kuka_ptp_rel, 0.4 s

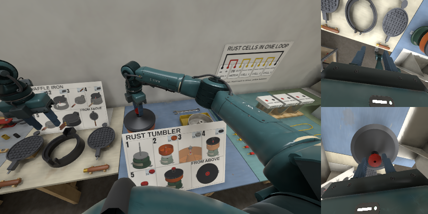R joints 81 9 -79 63 -102 94 123, 554 -34 223, 0 0 -100, -94 -33 0, 43. L joints 116 51 -121 91 -74 80 34, 499 305 286, 0 0 -100, -1 -100 0, 50. Torso joints 462. Base. Head -16 41. Camera 111 -23 618, 73 -21 -66, -27 -96 0

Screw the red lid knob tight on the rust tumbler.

R: PTP_REL {A1 1.19, A2 0.41, A3 -2.13, A4 0.30, A5 2.03, A6 -1.42, A7 -44.91}
